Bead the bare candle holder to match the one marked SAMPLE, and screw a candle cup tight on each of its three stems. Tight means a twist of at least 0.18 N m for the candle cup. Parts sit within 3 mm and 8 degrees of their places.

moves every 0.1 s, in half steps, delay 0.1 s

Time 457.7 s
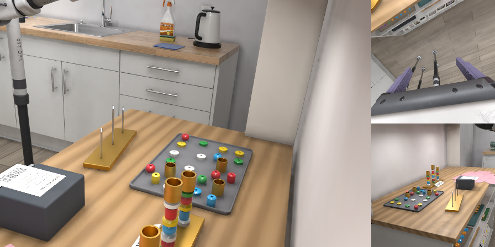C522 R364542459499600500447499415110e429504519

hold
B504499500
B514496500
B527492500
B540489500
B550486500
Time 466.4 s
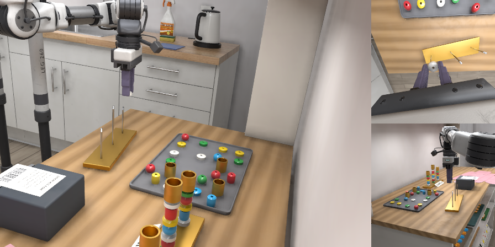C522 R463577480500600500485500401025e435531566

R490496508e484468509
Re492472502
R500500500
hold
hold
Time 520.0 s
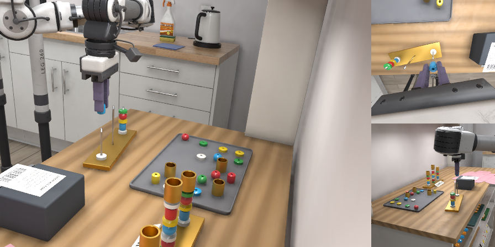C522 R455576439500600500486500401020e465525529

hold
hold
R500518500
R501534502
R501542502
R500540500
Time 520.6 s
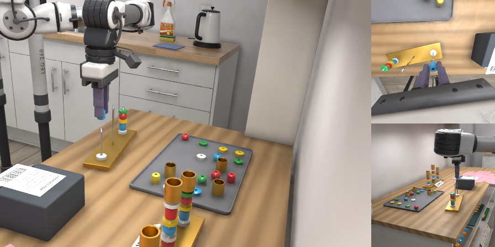C522 R455582440500600500486500401020e465528530

R500534500
R500530500
R500542500
R500560500
R500566500
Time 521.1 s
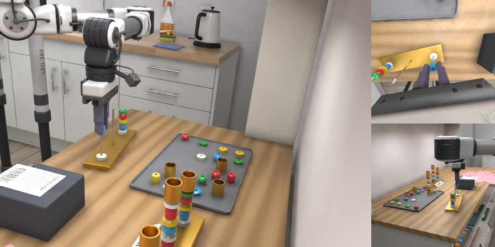C522 R455594440500600500486500401020e465534530

R500560500
R500544500
R500528500
R500512500
R500504500
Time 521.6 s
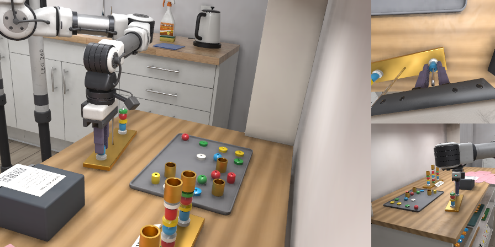C522 R455605439500600500486500401020e465539529

R500500500
hold
R500500500500502500514
R500500500500502500510
R500500500500500500500
hold
R500498500
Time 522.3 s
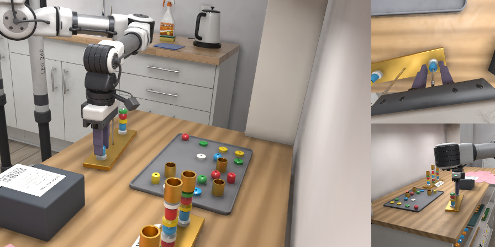C522 R455605439500600500485500401030e465539529

R500486500
R500468500e500488500
R500442500e500478500
R500424500
R508424502
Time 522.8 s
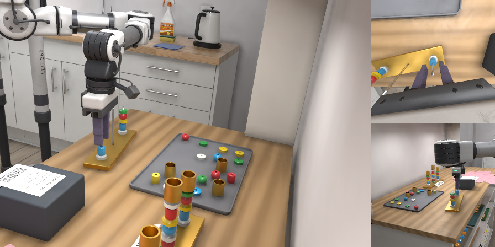C522 R455593439500600500485500401030e465534530

R520436507500500500505
R548462517
R575488527
R590508535
R596518536
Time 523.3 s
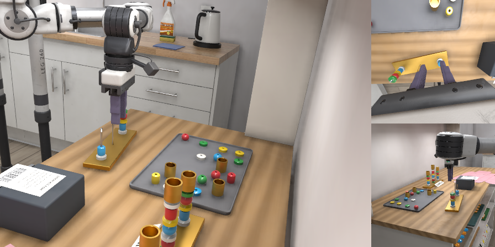C522 R470585445500600500485500401035e462530535

R596522536
R596524536
R596526536
R596526534
R596524534502500499500e505516493
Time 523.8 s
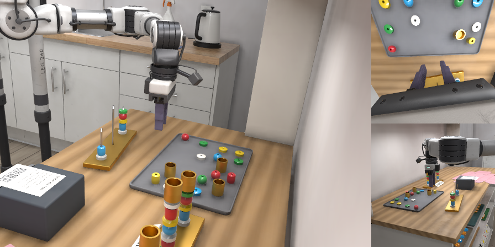C522 R496591454500600499485499401035e461533538

R595524535e508516489
R595524535
R596524534
R594524533
R588524531
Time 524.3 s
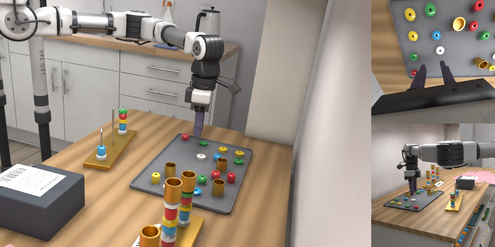C522 R521598464499600500485500401035e463537533

R576518526
R562514521
R542510513
R525506509
R513504502
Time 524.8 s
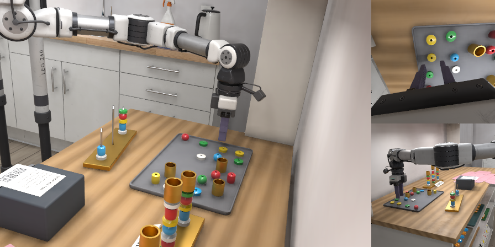C522 R536602469500600500485500401035e466539527

R504502500
hold
hold
hold
R503514501
R504528500
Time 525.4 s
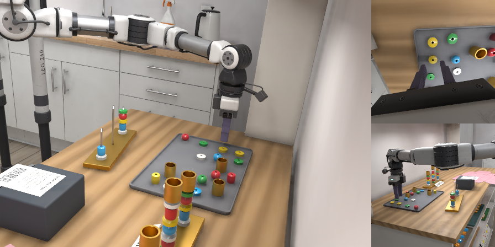C522 R537603469500600500485500401035e466539527

R504538498
R502538499
R500530500
R500520500
R500510500
